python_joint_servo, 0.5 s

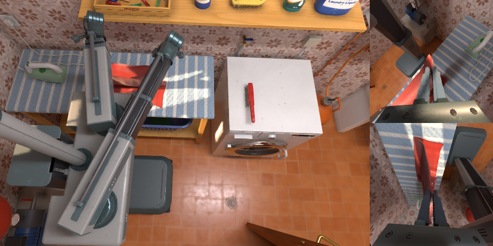R joints -69 140 169 27 -100 -109, 189 496 393, -48 0 -88, 0 -100 -1, 6. L joints 102 12 9 -25 -105 -60, -119 502 393, -34 -35 -88, -71 70 -1, 6. Torso joints 953. Camera 348 -144 1400, 1 33 -95, 100 3 2
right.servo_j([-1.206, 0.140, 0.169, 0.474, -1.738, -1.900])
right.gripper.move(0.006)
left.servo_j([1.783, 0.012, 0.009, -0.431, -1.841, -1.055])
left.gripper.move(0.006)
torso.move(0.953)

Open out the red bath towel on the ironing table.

right.servo_j([-1.205, 0.140, 0.169, 0.475, -1.738, -1.901])
right.gripper.move(0.007)
left.servo_j([1.782, 0.012, 0.009, -0.431, -1.842, -1.054])
left.gripper.move(0.005)
torso.move(0.959)
